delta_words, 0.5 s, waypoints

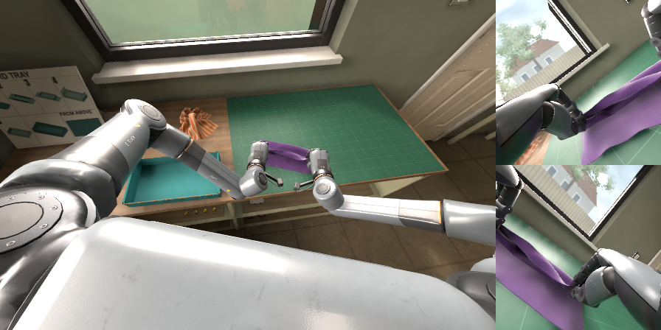R 259 592 374, 8 82 57, 11 -57 81, 0, tips 16 37 124, 24 51 125, 6 50 124, -13 48 121. L 63 592 409, 7 82 57, -10 57 -81, 0, tips 16 -40 124, 23 -47 124, 6 -52 125, -13 -48 121. Base. Head 10 60. Camera 1429, 0 87 50, 100 0 0

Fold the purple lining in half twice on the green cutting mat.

R right 0 open 37t501482500i502522500m500522501r497526500 L open 37t500521500i502473501m500478499r497474501 B500500500 E499500
